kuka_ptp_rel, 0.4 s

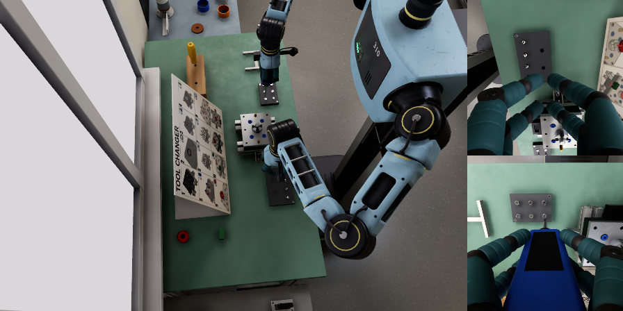R joints 52 65 -85 129 59 -78 -24, 323 -212 1022, -1 0 -100, -2 100 0, 30, tips 20 -23 129, 19 23 130, -19 26 130, -19 -26 130. L joints 56 50 -85 124 -121 85 71, 341 146 1034, 0 1 -100, 100 -7 0, 3, tips 19 10 131, 19 -10 131, -19 -9 131, -19 10 131. Torso joints 919. Base. Camera 482 577 2106, -1 -41 -91, -100 8 -2

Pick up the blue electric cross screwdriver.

R: PTP_REL {A1 0.32, A2 0.02, A3 0.31, A4 0.26, A5 0.48, A6 -0.45, A7 0.03}
R: GRIP(15.3)
L: GRIP(3.3)
